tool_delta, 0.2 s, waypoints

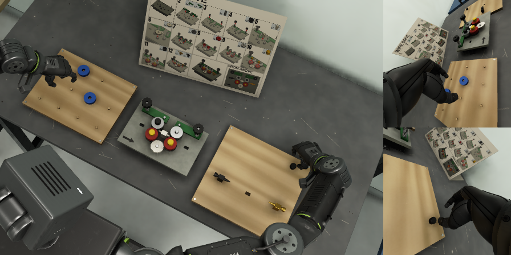R 423 1321 414, -2 100 2, -31 -3 95, 16, tips 12 19 104, 13 60 106, 5 37 62, -8 34 55, -18 33 50. L -278 1248 610, 0 100 0, -95 0 -31, 28, tips 12 -12 104, 12 -67 105, 5 -37 62, -8 -34 55, -18 -33 50. Base. Camera 1396, 7 93 36, 100 -8 0

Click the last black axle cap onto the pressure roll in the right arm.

R494497524501499500501t500501500i500500500m500500500r500500500l500500500 L500500500500500500501t500500500i500500500m500500500r500500499l501500499 B500500500
